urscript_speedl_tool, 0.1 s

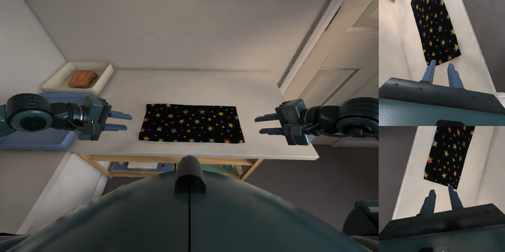R 233 357 287, -44 74 51, -43 -67 60, 32. L -210 357 299, 52 71 48, -49 70 -52, 30. Base. Head 0 52. Camera 1250, 0 78 62, 100 0 0

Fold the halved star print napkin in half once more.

speedl(in_tool([-0.017, 0.033, -0.007, 0.41, -0.30, 0.32]), a=5) # right
rq_move(181) # right
speedl(in_tool([0.022, -0.039, 0.008, -0.33, -0.22, -0.26]), a=5) # left
rq_move(186) # left
set_base([0.000, 0.000, 0.00])
set_head([0.00, 0.00])
